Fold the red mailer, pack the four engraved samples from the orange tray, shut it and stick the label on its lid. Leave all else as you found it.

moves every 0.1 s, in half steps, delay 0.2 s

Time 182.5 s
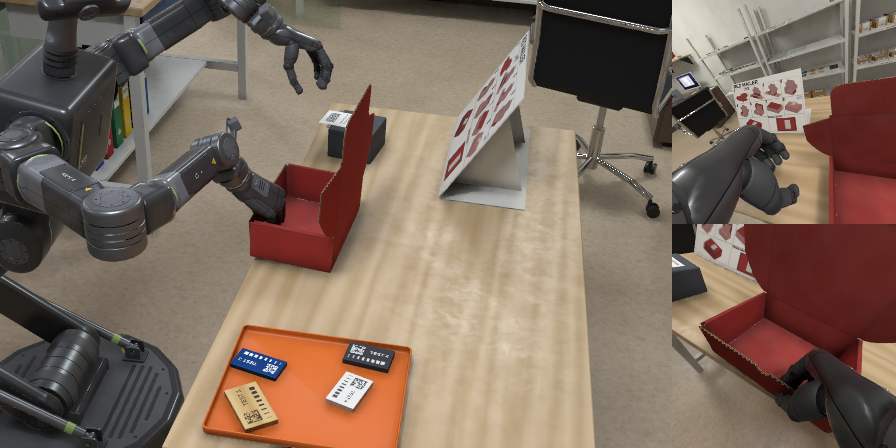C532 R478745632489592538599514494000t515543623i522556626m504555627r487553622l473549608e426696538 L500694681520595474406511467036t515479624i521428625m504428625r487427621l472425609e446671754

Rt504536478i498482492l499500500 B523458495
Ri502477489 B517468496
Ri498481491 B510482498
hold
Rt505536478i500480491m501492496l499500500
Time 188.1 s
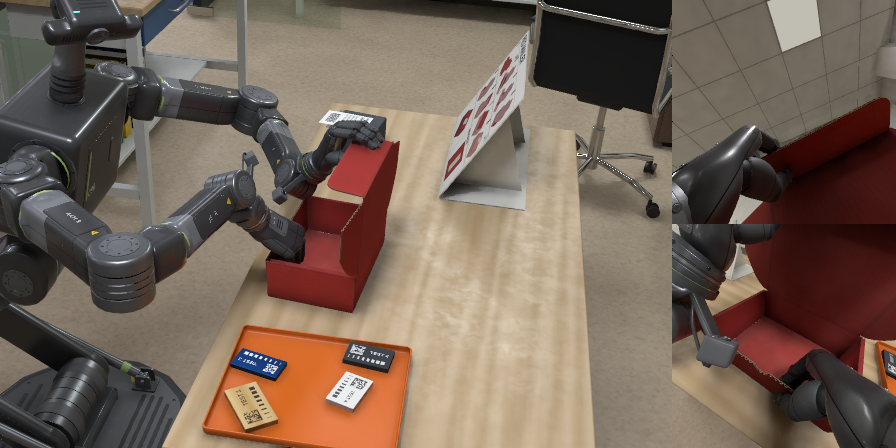C532 R487747606491592539599513492000t517543623i520557626m503555626r487552621l473549609e432697517 L529697622586485451515599496000t517457621i520446623m509446625r487446622l472448609e465725719

Li500515494m496516491r501507497l503501499
L502506497502500511500t500485493i500509496m497511494r501504498l502501500
L500494500507498530500t500498499i500502499m500502499r500501500l501500500
L496480499513498550500t500501500i498499500m502500500r500499500l500499500e500462527
L493472500516500559500t500501500i499499500m501499500r500499500l500498500e504440525
L489466502516500559500t500502500i499498500m501498500r500498499l500498500e505420524
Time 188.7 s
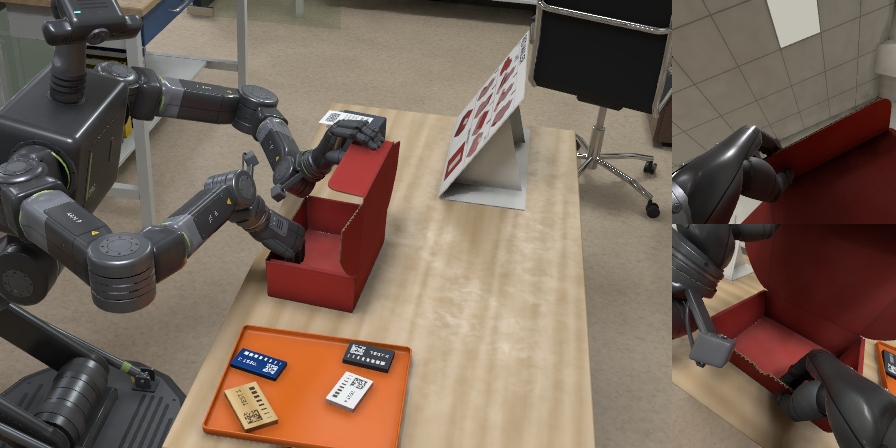C532 R487747606491592539599513492000t517543623i520557626m503555626r487552621l473549609e432697517 L529697622587497451503600499000t517459621i521445624m508445625r487446622l472448609e465722722

L484460501517500558500t500502500i499498500r500498499l500498500e505406516
L478450506517500558500t499511502i500490501m500491500r500492499l501486500e502390514
L472438514517500558500t499520502i500484501m499487500r500487500l503478500e494380518
L467428528517500555500t498520502i500483501m499486500r500483500l502479500
L462418541515500546500t499513501i500490501m497490500r500487500
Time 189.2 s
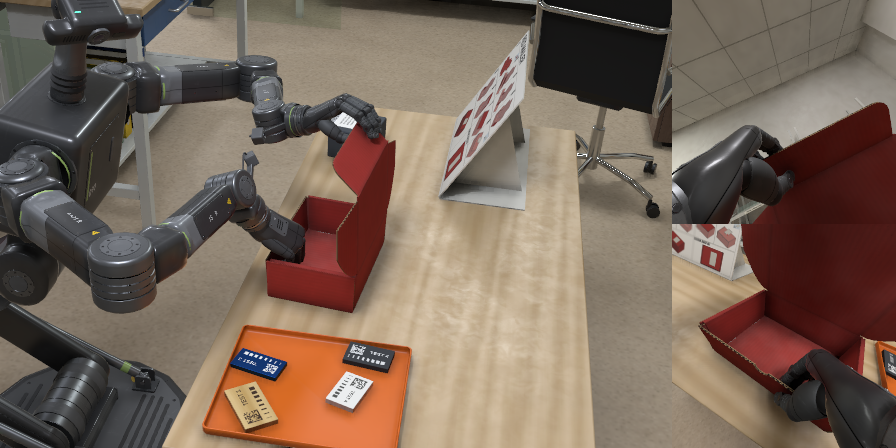C532 R487747605491592539599513492000t517543623i520557626m503555626r487552621l473549609e432697517 L524688624575548454452587513018t516469623i521435625m508437625r487437621l471434609e466698727

L471434563509502542500m498493500r500492500
L504486592502510541500
L537532617495518544500m498498500e437516588
L556554629491522546500e436526582
L560552617488522543500e455524554
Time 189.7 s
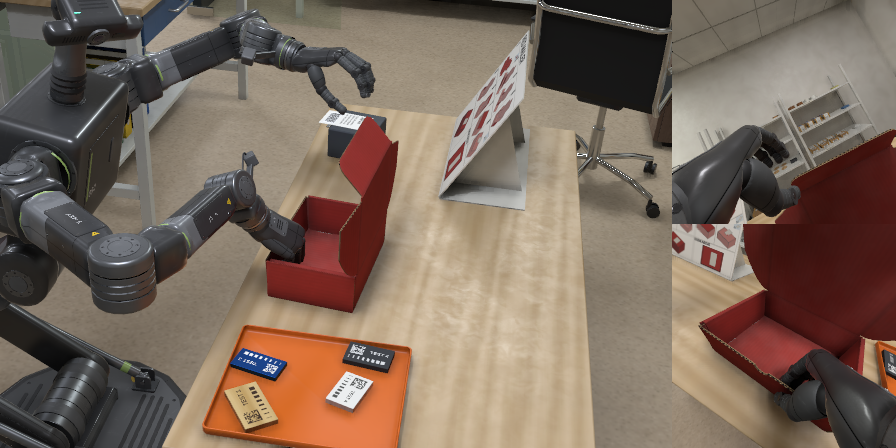C532 R487747605491592539599513493000t517544623i520557626m503556626r487552621l473549609e432697517 L520679638552573456427565521042t515482624i521425626m506425625r487424621l473422609e455685740

L571556585489522542500e491528516
L581564545491520538500
L590568507493518532500
L590566480494514525500
L588570468495512524500
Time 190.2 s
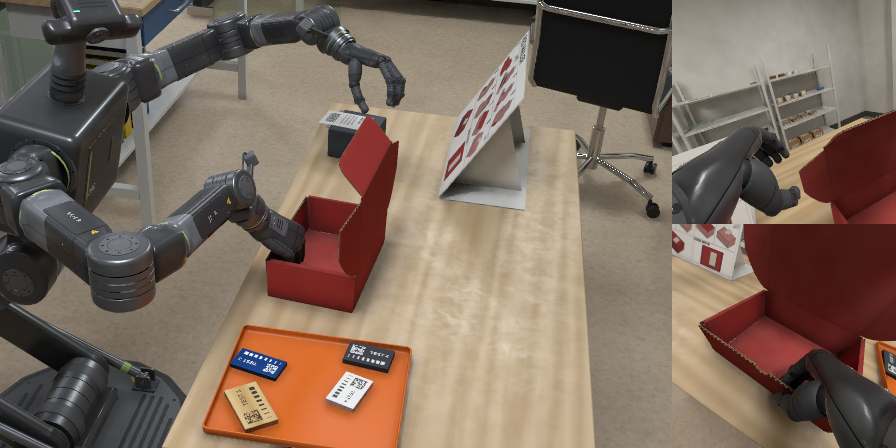C532 R487747606491592539599513492000t517543623i520557626m503555626r487552621l473549609e432697517 L536694659515581443413538531042t515482624i521425626m504425625r487424621l473422609e455692742

L579568461497510520500
L553562449498508516500
L520548443498504509500
L488534446e509508484
L464520461
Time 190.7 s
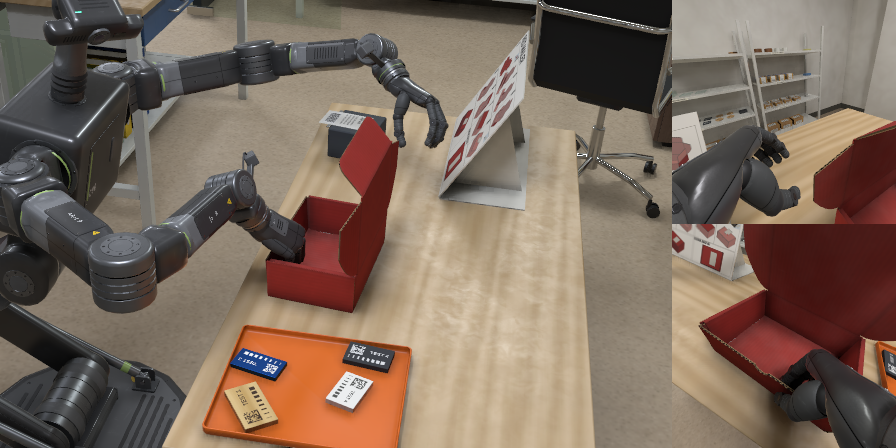C532 R487747606491592539599513492000t517543623i520557626m503555626r487552621l473549609e432697517 L553710650495579439411524539042t515482624i521425626m504425625r487424621l473422609e468698722

Rt502537476 L450506483
L442502494
L441502496
L443502490
L444500481t502501501
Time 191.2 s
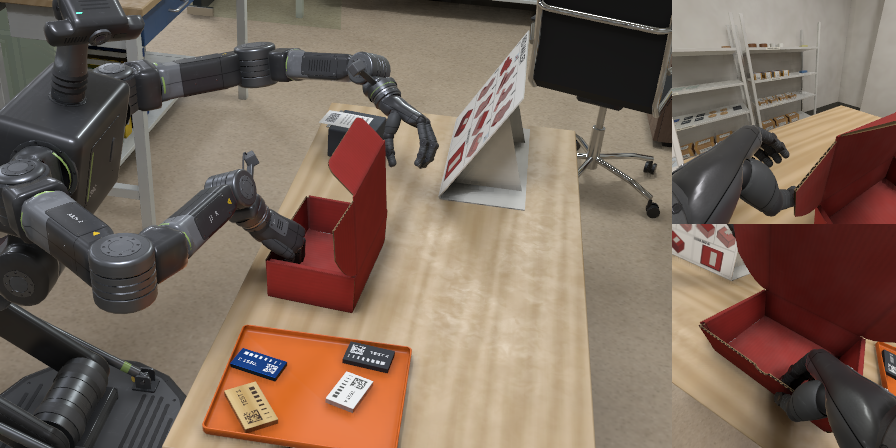C532 R487747606491592539599513492000t517544623i520557626m503556626r487552621l473549609e432697517 L544714643495579439411524539041t513481624i521425626m504425625r487424621l473422609e464699730

L461498486
L495496514t504503501
L529494544498498499500e496502505
L543490562496492492500t504504501
L544486565494484485500t502504500
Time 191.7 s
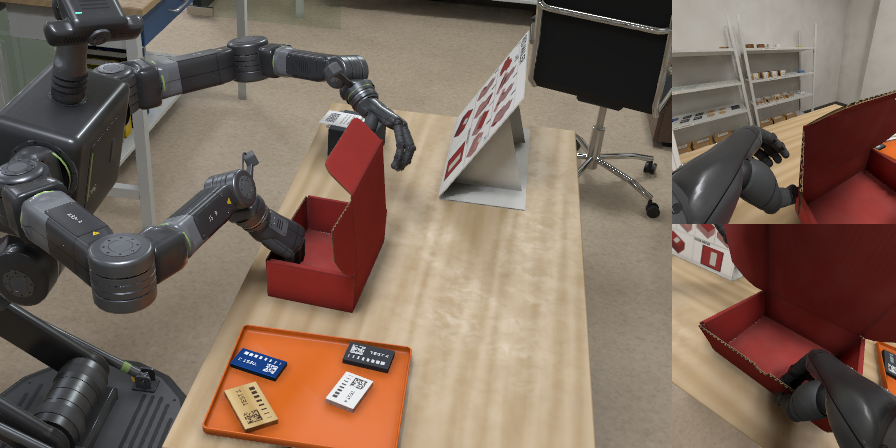C532 R487747606491592539599513493000t517544623i520557626m503556626r487552621l473549609e432697517 L537714643495579439411524539040t515480625i521425626m504425625r487424621l473422609e461699734

L541480565492476477500
L534480555491476476500t498500500
L517486530t498498500
L506496509
hold
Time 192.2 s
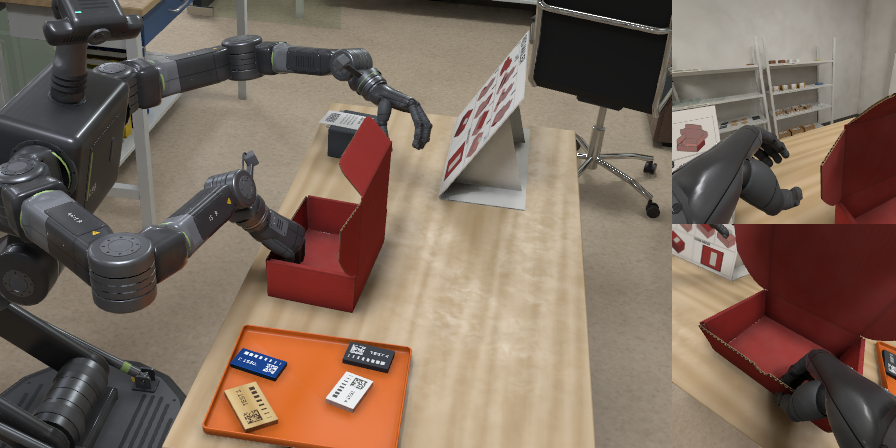C532 R487747606491592539599513492000t517544623i520557626m503556626r487552621l473549609e432697517 L548710658516575435411539523044t516484625i521425626m504425625r487424621l473422609e457700740

hold
hold
hold
R498498499500500500500
hold
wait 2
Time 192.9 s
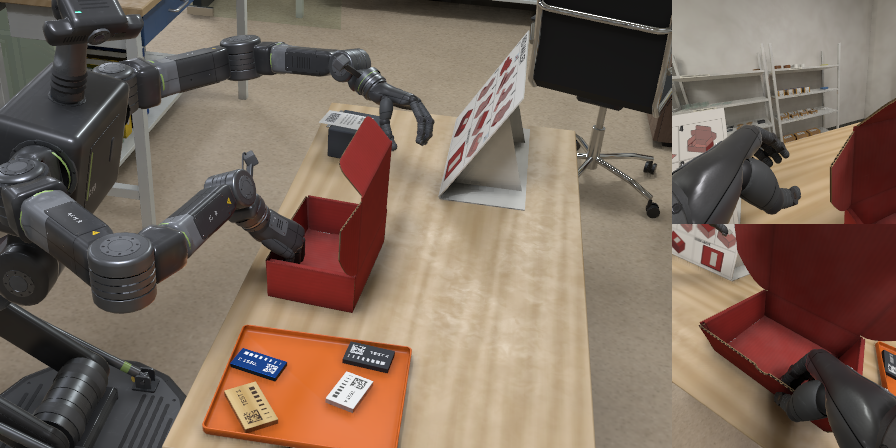C532 R487747606491592538599513493000t516544623i520557626m503556627r487552621l473549609e432697517 L548710658516574435411539523042t515482625i521425626m504425625r487424621l473422609e457700740

R498498499500500500500
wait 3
Rt500531482i500484494m501493497r501495498
R497502500t499513495i500494498m500497499r500498499
R497504500502502504500t500499500i500501500m500501500r500501500
R497504500t500499500l500502500
Rt500499500i499502500m500502500r500502500l500503500
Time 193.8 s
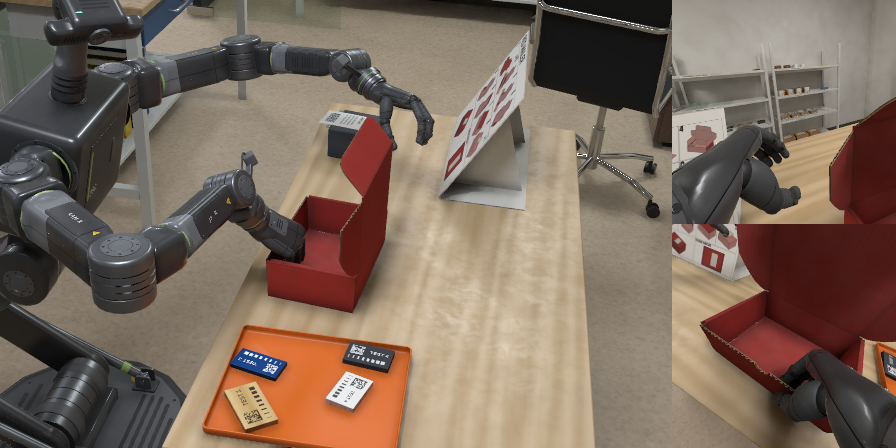C532 R487747606492592538599512493000t517543623i521558627m503556627r486552621l473549609e432697517 L548710658516574435411540523042t515482625i521425626m504425625r487424621l473422609e457700740

Rt500499500i499502500m500503500r500503500l500503500
Rt499495500i499505500m500506500r500505500l499506500
Rt499487500i500510499m501511499r501510500l499513501
Rt499482501i501512499m501513499r501514500l498518501
Rt499480501i501514499m501514499r501517500l500520501
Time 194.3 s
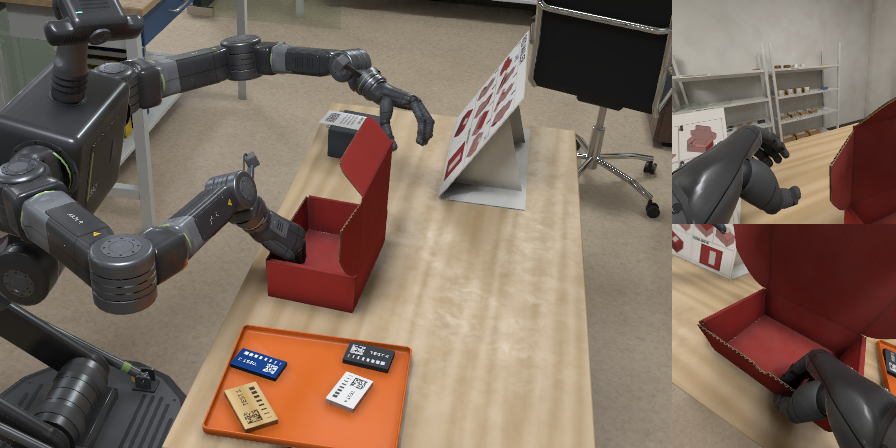C532 R487748606490592539599514492007t517539624i520562627m503561627r487557621l473554608e432697517 L548710658516574435411539523042t515482625i521425626m504425625r487424621l473422609e457700740

Rt499480500i501515499m500515499r500518501l501518501
Rt499481500i501516500m500517500r500520500l500520499
Rl500514499
Rm500507500
Rl500503499
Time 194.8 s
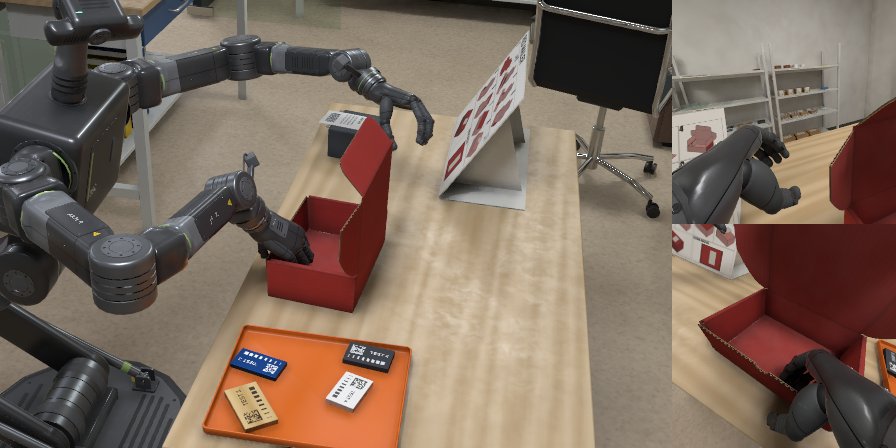C532 R487748606490592539599514492059t515510624i521585626m504585625r487584622l472585610e432697517 L548710658516574435411539523042t515482625i521425626m504425625r487424621l473422609e457700740

hold
hold
R498496499
R498494499
R498492499
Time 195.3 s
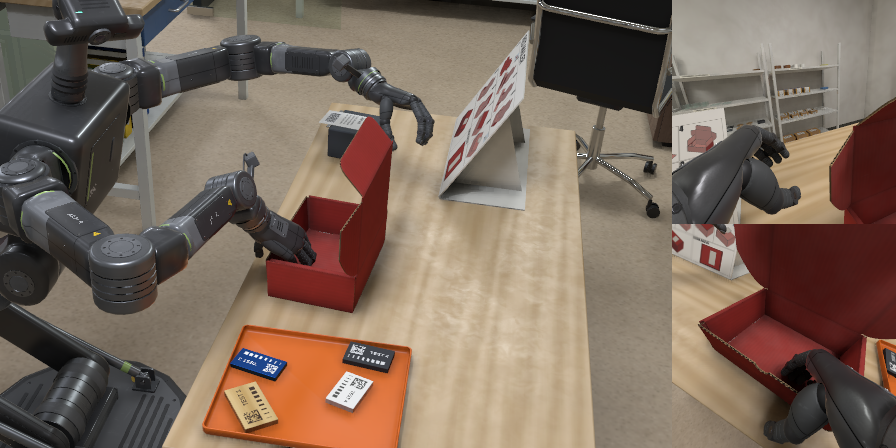C532 R487748606490592539599514492068t515505624i521588626m504589625r487589621l473587610e432697517 L548710658516574435411539523042t515482625i521425626m504425625r487424621l473422609e457700740

R498490499
R498478496
R496460492
R494442491
R495430494
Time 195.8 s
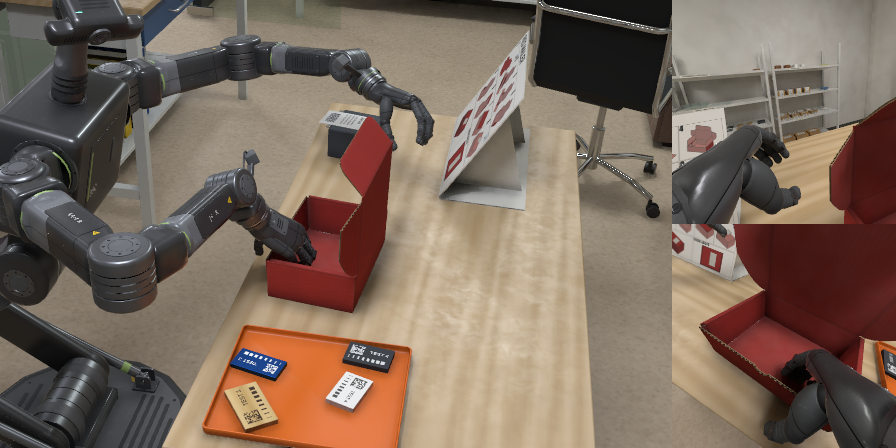C532 R487743605490592539599514492068t515505624i521588626m504589625r487589621l473587610e431695516 L548710658516574435411539523042t515482625i521425626m504425625r487424621l473422609e457700740

R498424496
R500428490497500500500e496460505
R499450454484508498500e483464492
R500474410471518496500e469470482
R500490380460526493500e461474476
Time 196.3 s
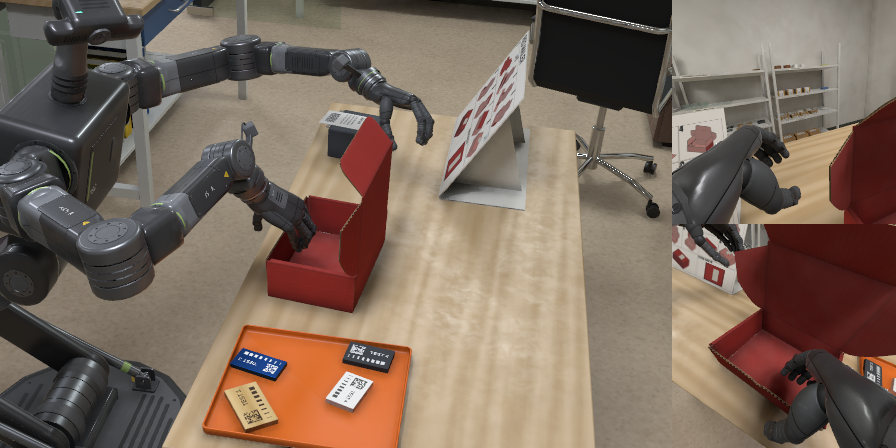C532 R487727601491593536599513490068t515505624i521588626m504589625r487589621l473587610e429687515 L548710658516574435411539523042t515482625i521425626m504425625r487424621l473422609e457700740

R500492370458528493500
R505494369460526493500
R515496369465524494500
R535504376475518496500
R554512383486514499500e478514483
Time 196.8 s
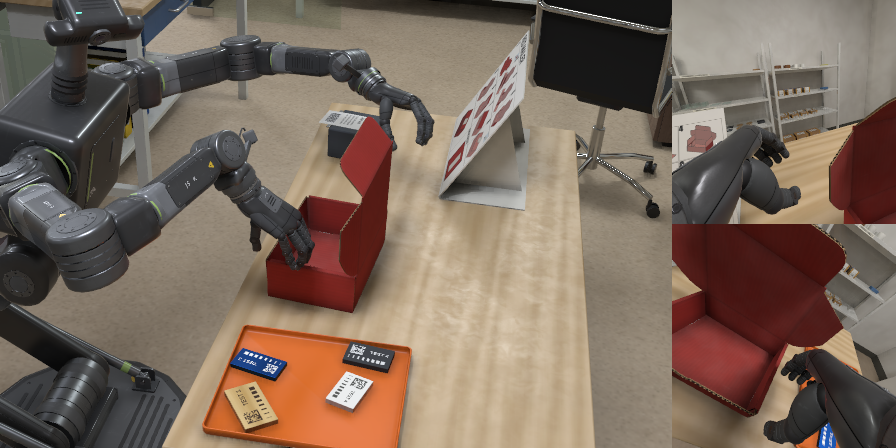C532 R488726573501600508595502468068t515505624i521588626m504589625r487589621l473587610e419684509 L548710658516574435411539523042t515482625i521425626m504425625r487424621l473422609e457700740

R568518386494510498500e486516489
R572518387497508498500e489512492
R568520389498508499500
R565522389500508500500
R564524393501508498500
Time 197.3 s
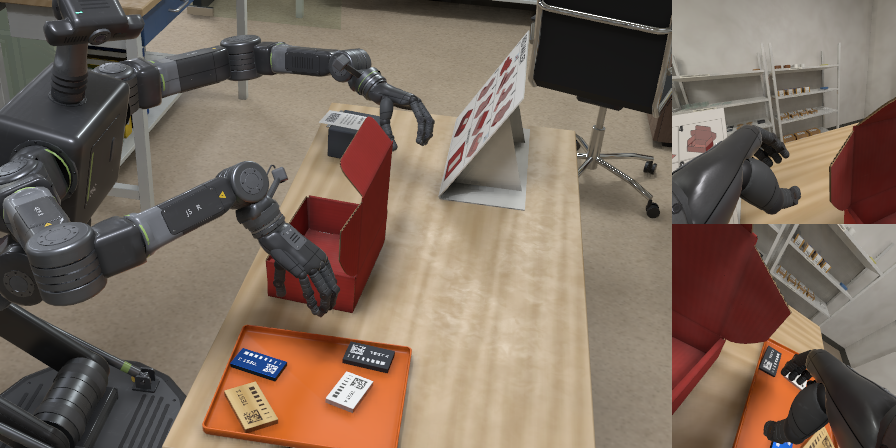C532 R503730543502600499591498459068t515505624i521588626m504589625r487589621l473587610e415687506 L548710658516574435411539523042t515482625i521425626m504425625r487424621l473422609e457700740

R562526399500506497500
R546542425500506497500
R523560455
R509548482
R502522494
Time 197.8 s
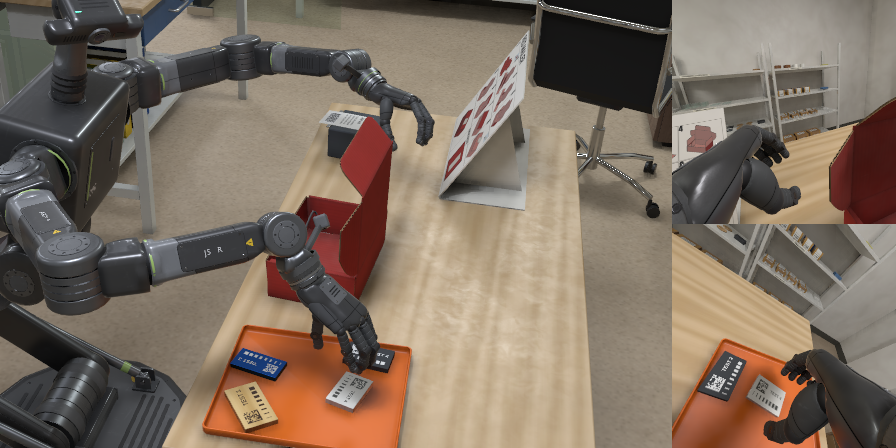C532 R517738520501600499588499453068t515505624i521588626m504589625r487589621l473587610e418693507 L548710658516574435411539523042t515482625i521425626m504425625r487424621l473422609e457700740

hold
R498498503498500499500
hold
hold
Ri500501500
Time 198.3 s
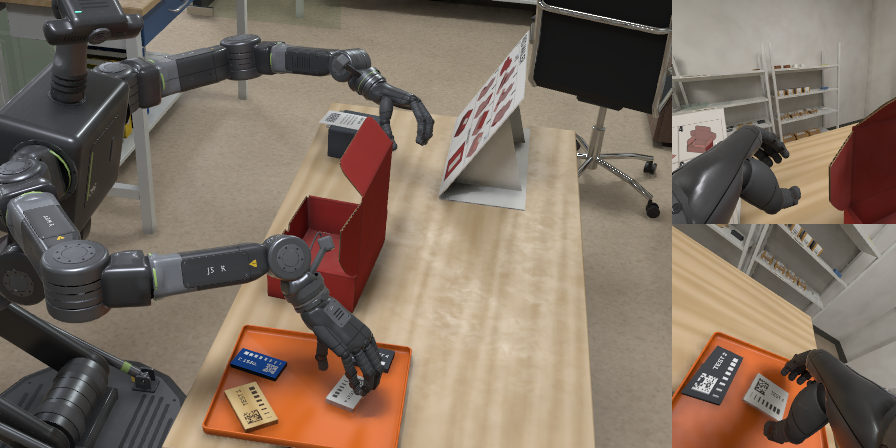C532 R518743518502600499588497453068t515505624i521588626m504589625r487589621l473587610e418694507 L548710658516574435411540523042t515482625i521425626m504425625r487424621l473422609e457700740

Rt500496500i500505500m500502500r500495500l500502499
Rt500490500i501511500m501508500r500474492l501487501
Rt500485499i502514499m502514500r502454469l505461490
Rt500486499i502512499m502515500r503459452l507451466
Ri502507499r502478458l504468453
Ri501503499r501495477l501490463
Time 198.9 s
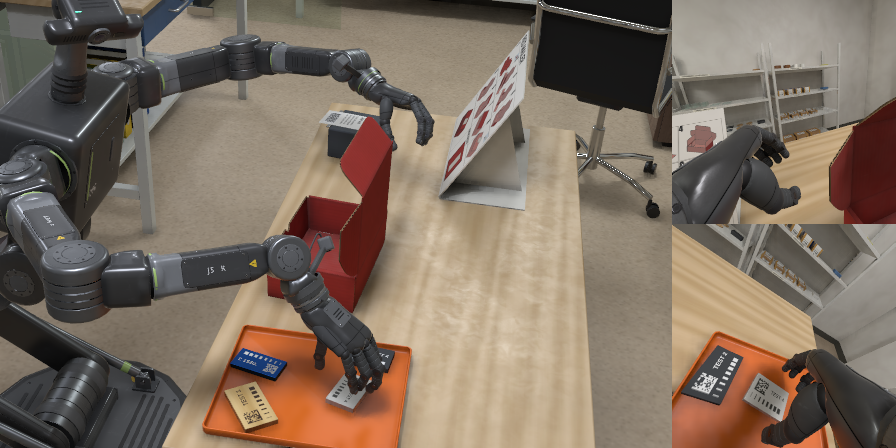C532 R518743518502600499588497453091t515493624i523601625m505599626r488551603l476559607e418694507 L548710658516574435411539523042t515482625i521425626m504425625r487424621l473422609e457700740

Rl499502480
Rr500500498l501501495
R499502502t500509501i500497500m500495500r500501496l501501497
R500510503t500512502i500492500m500490500e503498502
R502518501t500512501i500492499m500488500
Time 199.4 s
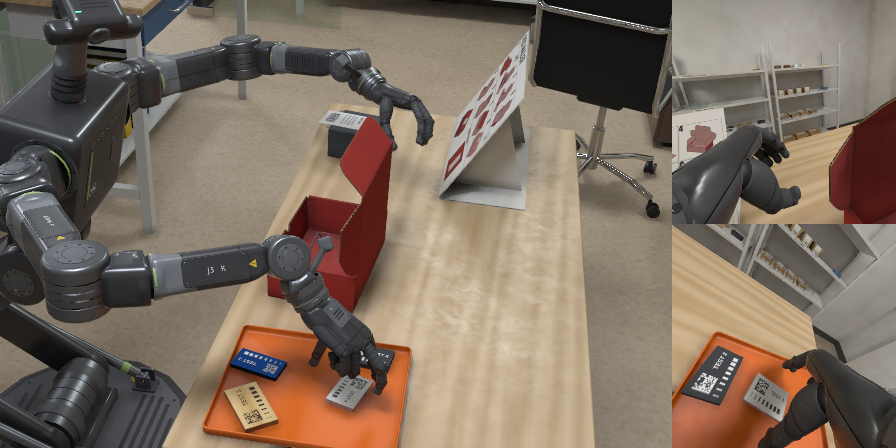C532 R518743518502600499588497453096t515488623i524601626m506606625r490540570l479539561e418694507 L548710658516574435411539523042t515482625i521425626m504425625r487424621l473422609e457700740

R502520501t500510500m500488500r500500499
R500520500t500503500m500495500
R497520500t500504500i500496500m500495500
R497520500t501507501i500494501m500496500r500500499l500500499
R497522500t500501500i500497500m500499500
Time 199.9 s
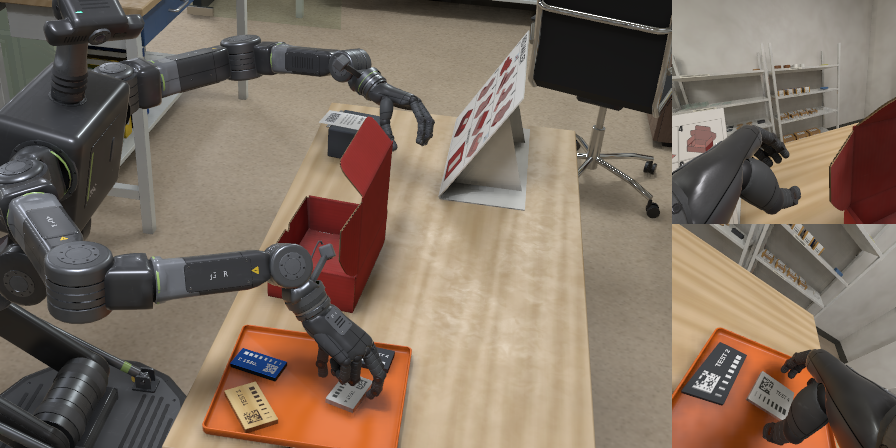C532 R518748518502600499588497453074t515503625i523592625m506591625r490540566l479540560e419695507 L548710658516574435411539523042t515482625i521425626m504425625r487424621l473422609e457700740

R497518500t500506500i500496500m500497500
Rt501517499i500491500m500491499r500500497l500500498
R497506500t500499500i500501500m501500500r500500501l500499500
Rr500500501
Rt500491499m500505500l500500501
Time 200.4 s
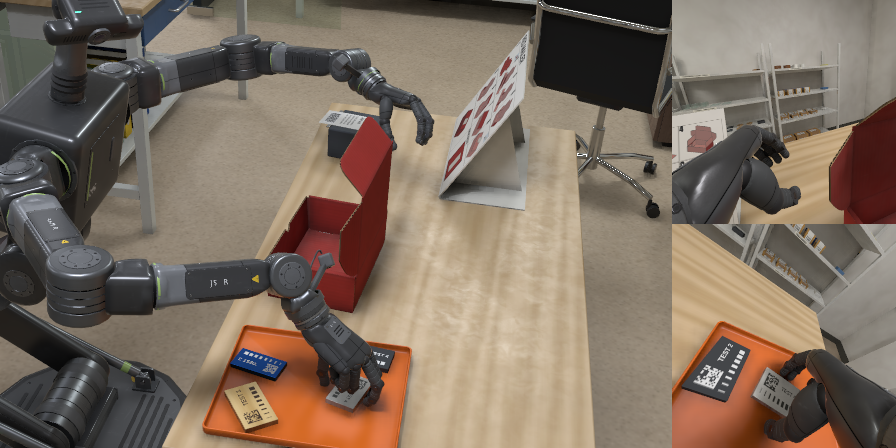C532 R518751519502600499588497453057t515511625i523583626m506584625r490540564l479540558e419696507 L548710658516574435411540523042t515482625i521425626m504425625r487424621l473422609e457700740

Rt500491499l500500501
Rt500500499i500497500m500496500
Rt500505500i500495500m500495500
Rm500495500
Rt500506501i500495500m500495500
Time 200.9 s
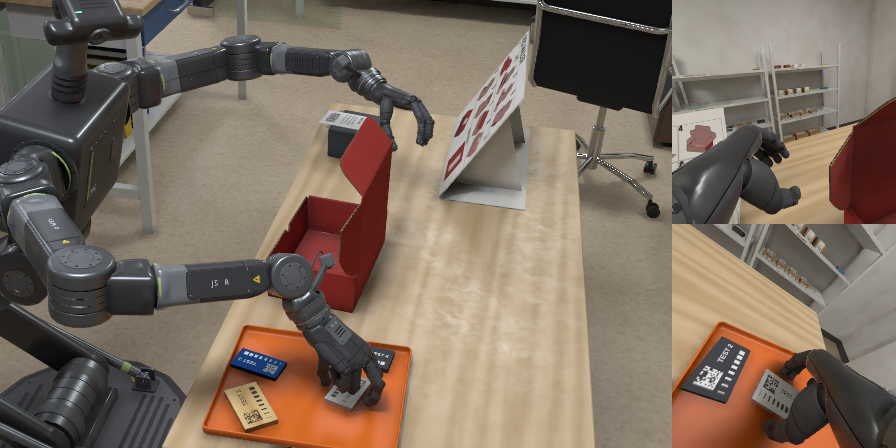C532 R518752518502600499588498453064t515507624i523587625m506586625r490540566l478539560e419697507 L548710658516574435411539523042t515482625i521425626m504425625r487424621l473422609e457700740

Ri500495500m500495500
Ri500495500m500495500
Ri500495500m500495500
Ri500495500m500495500
Ri500495500m500495500
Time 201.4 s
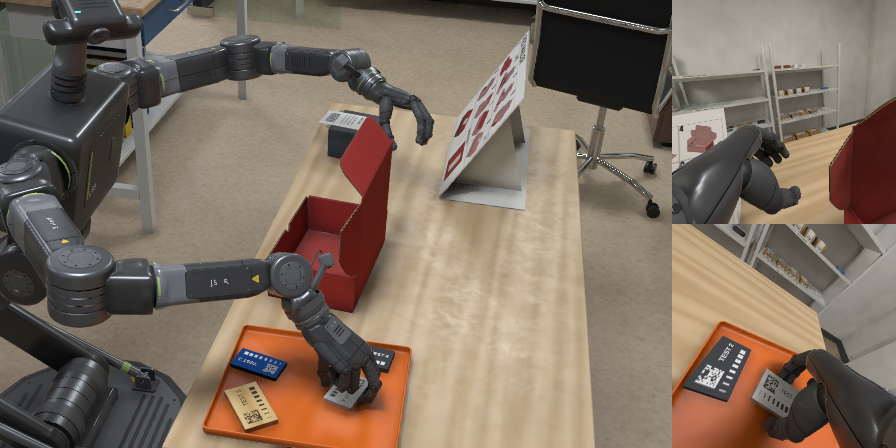C532 R518752519502600499588498453054t515509625i523579625m506579625r490540566l478539560e419697507 L548710658516574435411540523042t515482625i521425626m504425625r487424621l473422609e457700740

Rt500499500i500495500m500495500
Ri500495500m500495500
Ri500495500m500495500
Ri500495500m500495500
Rt500506500i500498500m500499500
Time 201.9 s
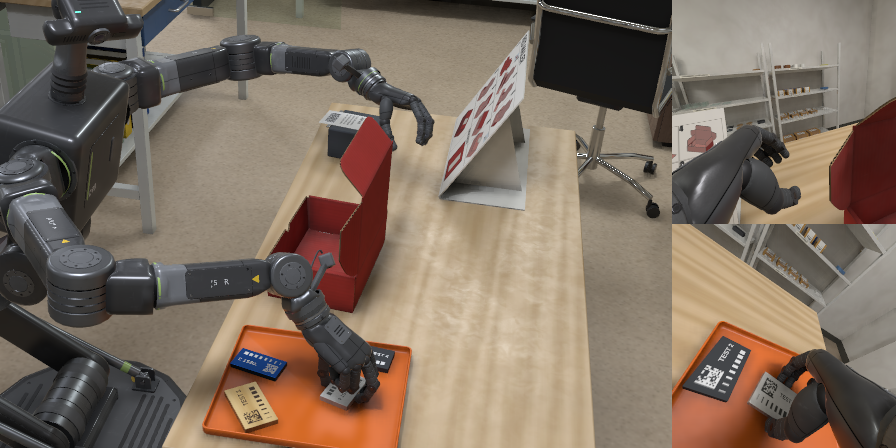C532 R518752518502600499588498453047t515508625i523571626m506570625r490540566l478539560e419697507 L548710658516574435411539523042t515482625i521425626m504425625r487424621l473422609e457700740

Rt501514499i500496499m500497498r500500497l501501498
Rt501521498i499493498m500494497
Rt501521498i499492498m500492497r500500497l501500497
Rt501522497i499490497m499490497r500500497l501500497
Ri499490498r500500497
Rr500500497l500500498
Rm500491498r500500497l500500498
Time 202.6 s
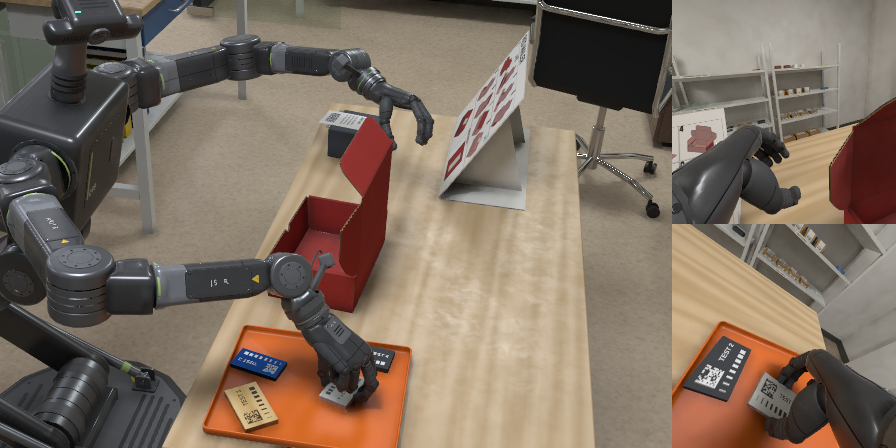C532 R518752519502600499588498453045t515509624i524569625m506569625r490540561l479540555e419697507 L548710658516574435411539523042t515482625i521425626m504425625r487424621l473422609e457700740

hold
Rr500501497l500501498
hold
R498484499
R498456499r500501499l500501498
R493426512
R480412530500498500500e493462500
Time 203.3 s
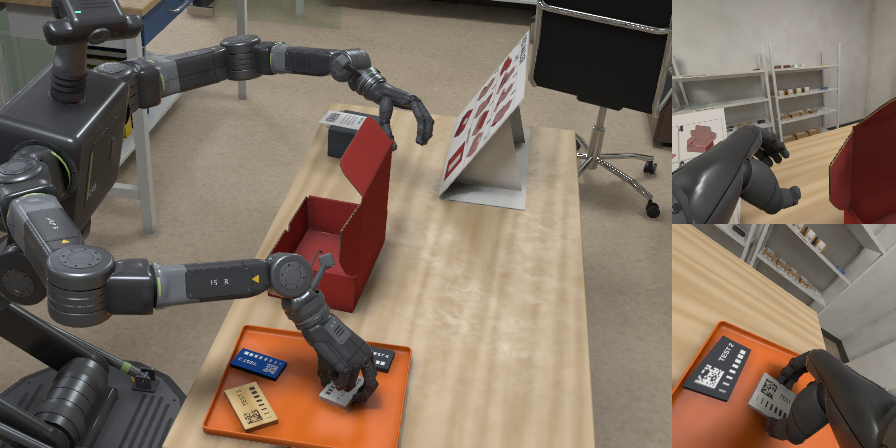C532 R518750518502600499588498453044t515510624i524569626m506569626r490541557l479541553e419696507 L548711658516574435411539523042t515482625i521425626m504425625r487424621l473422609e457700740

R462422561500496500500t502522498r499501499
R443444590500494500500
R432464611500492500500
R424470618500492500500
R422472619500492500500e500482503
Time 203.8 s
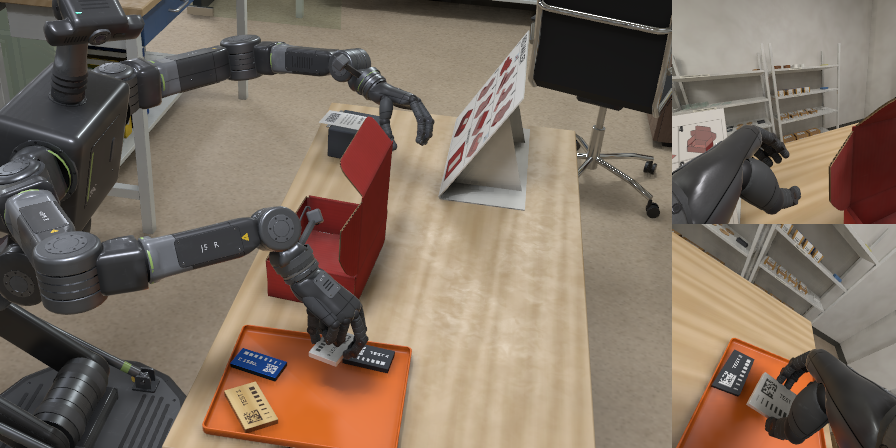C532 R508733534503600499590497456044t515510624i524570626m506569626r490542556l478541551e415689506 L548710658516574435411540523042t515482625i521425626m504425625r487424621l473422609e457700740

R421476613500492503500e508476509
R434478615500492503500e527474520
R454478625502492501500e551470538
R485484634502492501500e579468561
R516490639500492503500e598472583
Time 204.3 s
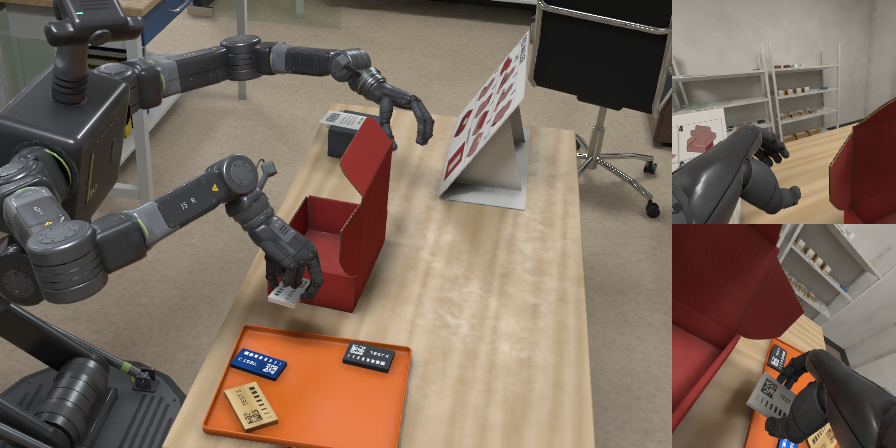C532 R493728560503600498592497462044t515510624i524570626m506569626r490542556l478541551e419684509 L548710658516574435411540523042t515482625i521425626m504425625r487424621l473422609e457700740

R540498637500494503500e601478595 L499500502500498500500
R551494635500494500500e596484606
R550498630500494500500e585490610
R550498630501494498500e574494615
R551506623501494498500e562502611
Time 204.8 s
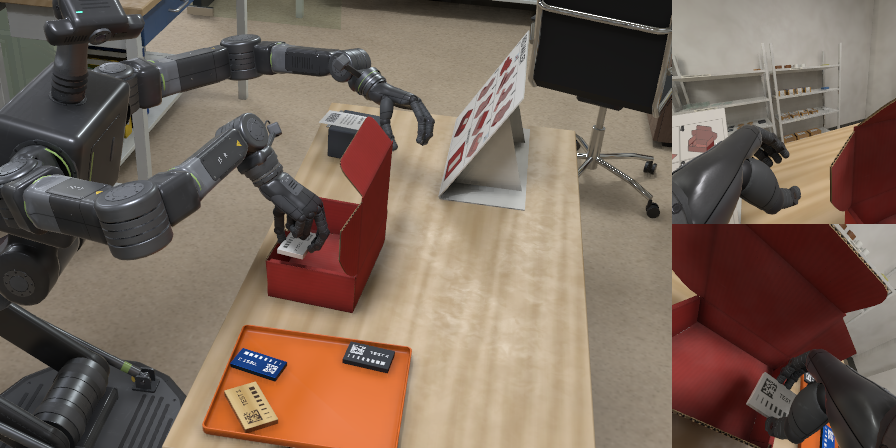C532 R500726594502600498594498467044t515510624i524570626m506569626r490542556l478541551e442678533 L548710658517574435411539522042t515482625i521425626m504425625r487424621l473422609e457700740

R548518616501494498500e553512609 L497496498
R538542583e539526581
R522568541501498498500e525538544
R511586508501498498500e514548511
R506592495e512552501
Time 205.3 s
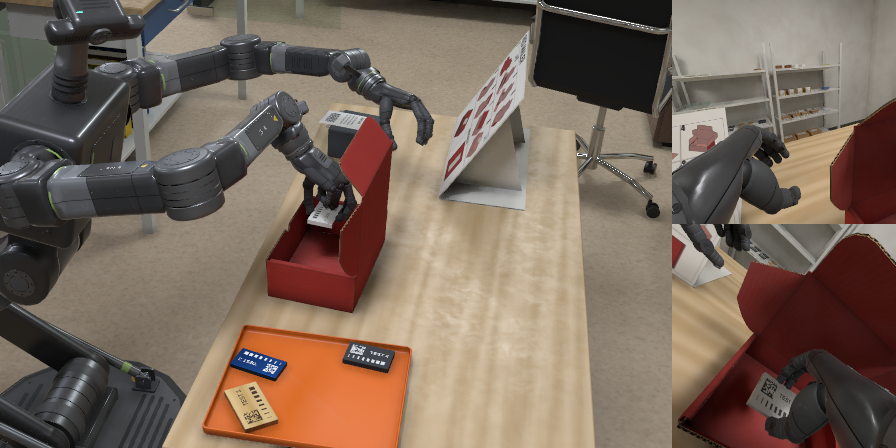C532 R511732621502600498596498471044t515510624i524570626m506569626r490542556l478541551e454681555 L548710658517574435411540522042t515482625i521425626m504425625r487424621l473422609e457700740

R505580496e509544502
R504560498
R501530498
hold
hold
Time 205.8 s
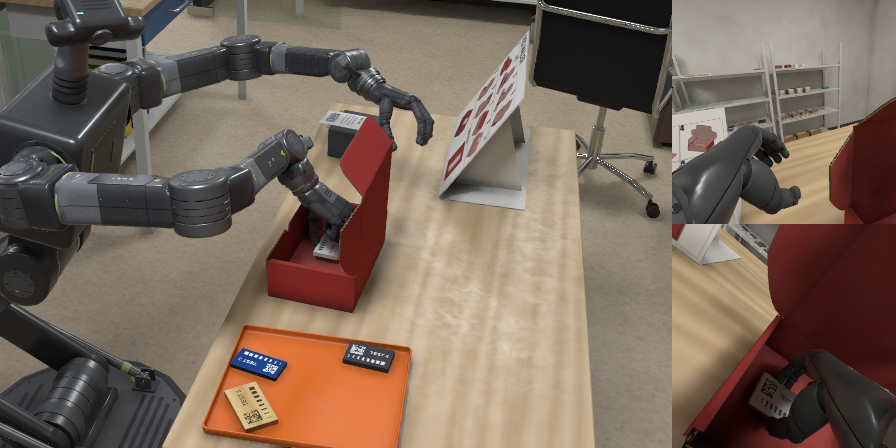C532 R513751621502600499596498472044t515510624i524570626m506569626r490542556l478541551e456691556 L548710658517574435411540522042t515482625i521425626m504425625r487424621l473422609e457700740

hold
hold
R498498499t500515499i499493499m500493498
Rt500504500i500498500m500498500
Rt500499500i500501500m500501500
Rt500499500i500501500m500501500
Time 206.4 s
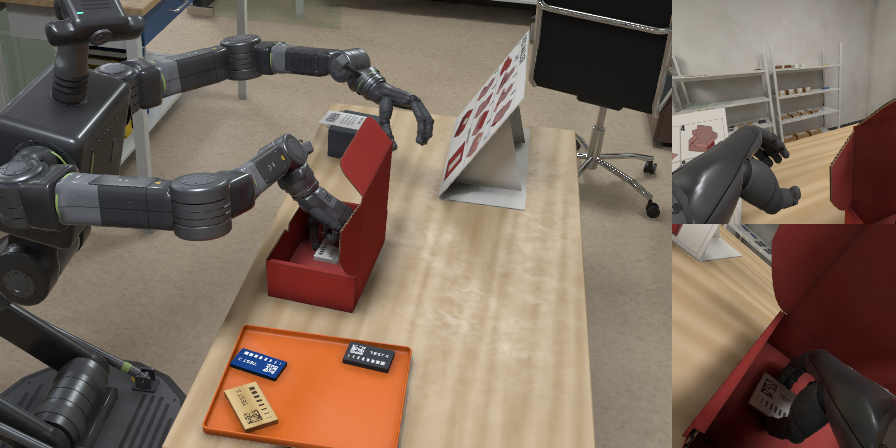C532 R513752621502600499596498472047t515508625i524570626m507570626r490542556l478541551e456691555 L548710658517574435411540522042t515482625i521425626m504425625r487424621l473422609e457700740

Rt500499500i500502500m500502500
Rt500498500i500503500m500503500
Rt500495500i500508500m500508500r500499502l500499501
R498498499t500490499i500516499m500516499r500500504l500499503
Rr500499503
Rt500497500r500499506l501499506
Rt500503500i500503500l501500504
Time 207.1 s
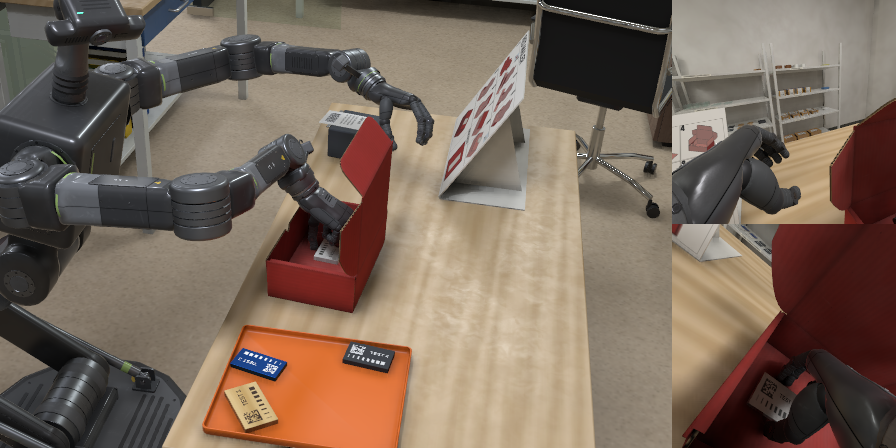C532 R513752621502600499596498472066t515501624i524583626m507583626r490542559l478540553e456691556 L548710658517574435411540522042t515482625i521425626m504425625r487424621l473422609e457700740

R497496500t500505500r500499505
R497488500t500506500r500500502l500500502
R493452502r500500502
R487416500
R483390500e486442495
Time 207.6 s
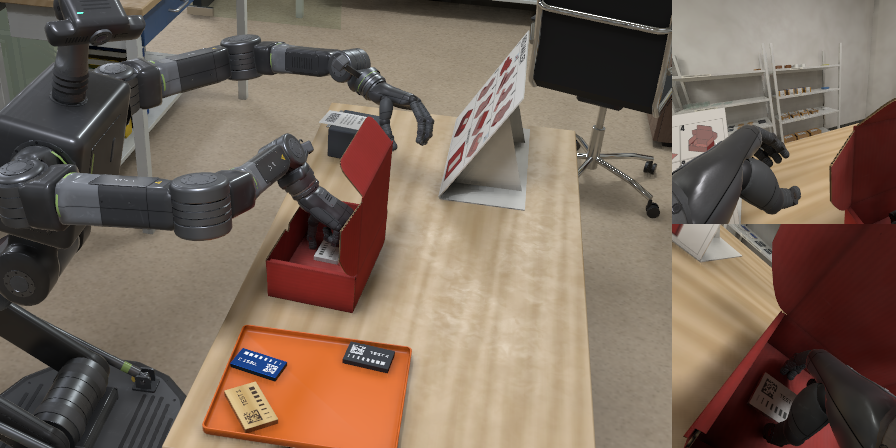C532 R513749621502600499596498472068t515504624i524589625m507588625r490540565l478540558e456690556 L548710658517574435411540522042t515482625i521425626m504425625r487424621l473422609e457700740

R478396489500498500500l501499501e482444484
R469422447500490500500e469458442
R458456402500484500500
R448476369500480500500
R444486361502478501500
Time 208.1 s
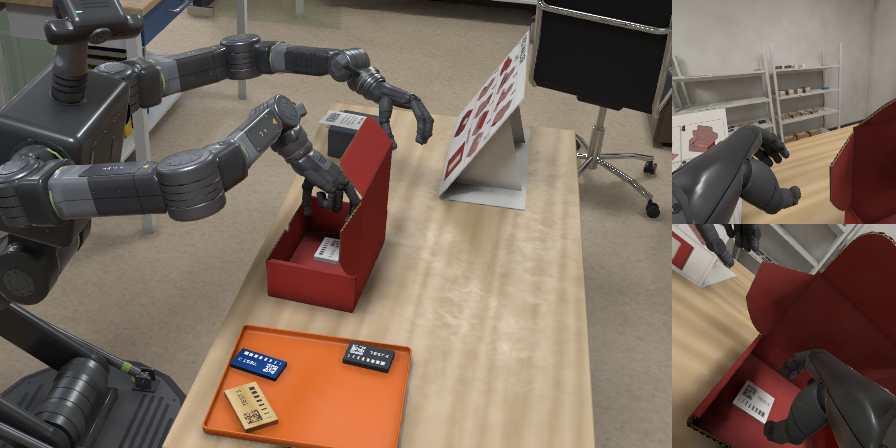C532 R508729616503600499597497476068t515505624i524589625m507588625r490540566l479539559e449679544 L548710659517574435411540522042t515482625i521425626m504425625r487424621l473422609e457700740

R444490364502476501500e402516370
R447494366499476502500
R446496365499476502500
R444500364500476500500
R452506357500476500500e365538420
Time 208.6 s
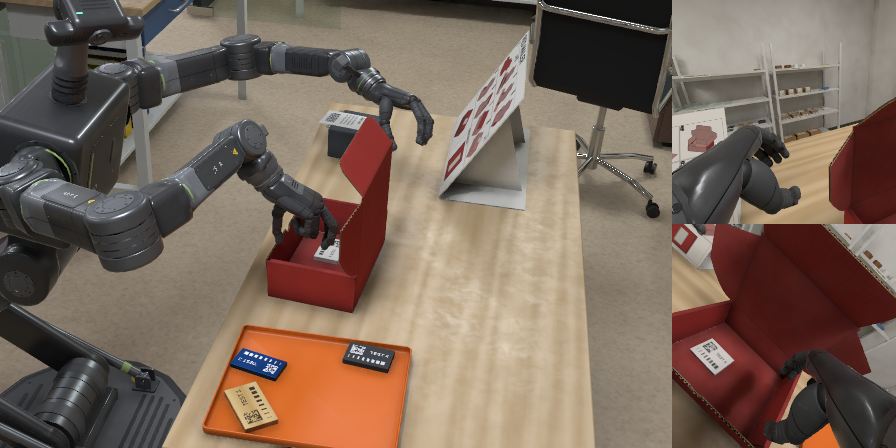C532 R495726582503600500600497495068t515505624i524589625m507588625r490540566l479539560e424684512 L548710658517574435411540522042t515482625i521425626m504425625r487424621l473422609e457700740

R463510355500474500500
R473514355499472502500
R477520356499470502500
R479522360500470500500
R478524359500472500500
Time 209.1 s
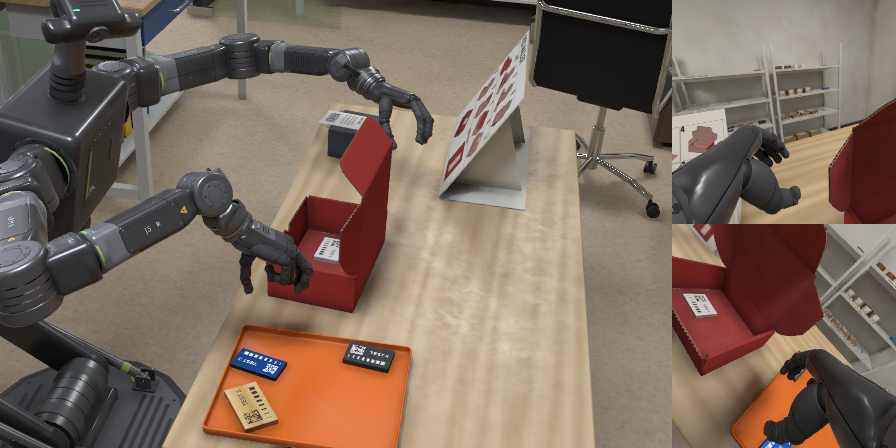C532 R485729544502600500598498520068t515505624i524589625m507588625r490540566l479539560e393694498 L548710658517574435411540522042t515482625i521425626m504425625r487424621l473422609e456700740

R475520356498472499500
R476524365498472499500
R482544400498478499500
R491562441
R497546478499494502500
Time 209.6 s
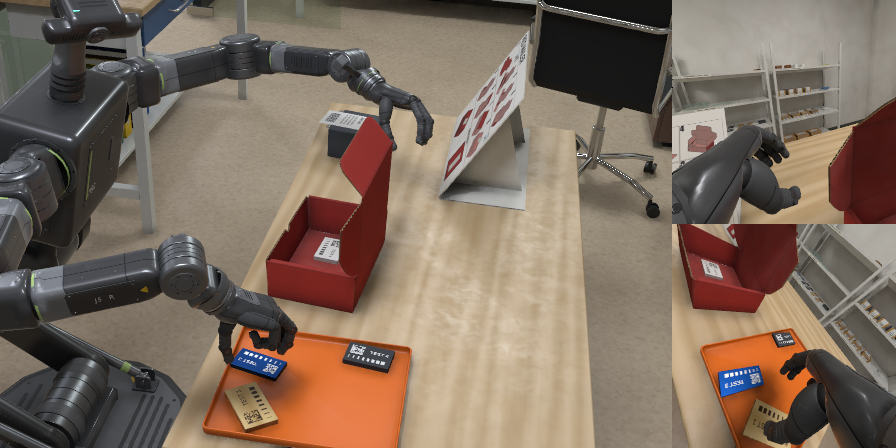C532 R480735513503600502592497540068t515505624i524589625m507588625r490540566l479539560e381698496 L548710658517574435411540522042t515482625i521425626m504425625r487424621l473422609e457699740

R496518495
R498498503
R498496503498500499500
hold
R497508500
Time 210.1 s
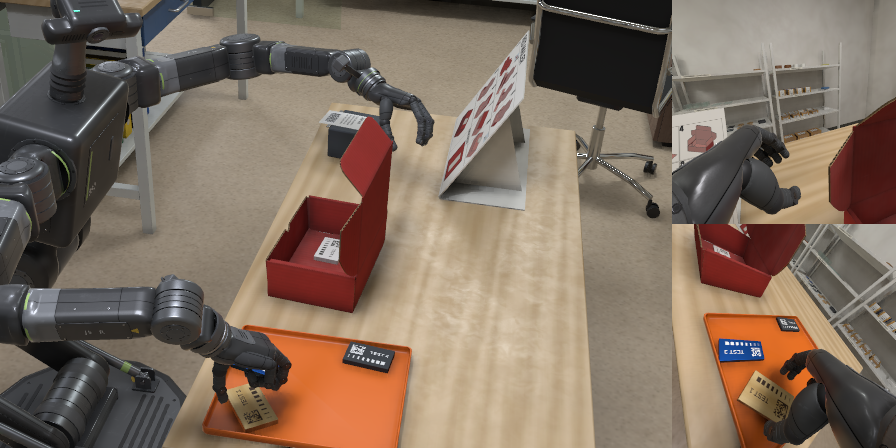C532 R479743508502600501590497544068t515505624i524589625m507588625r490540566l479539560e380699496 L548710658517574435411540522042t515482625i521425626m504425625r487424621l473422609e457700740

R494526501
R494542501
R500544500
R500534500
R500516500
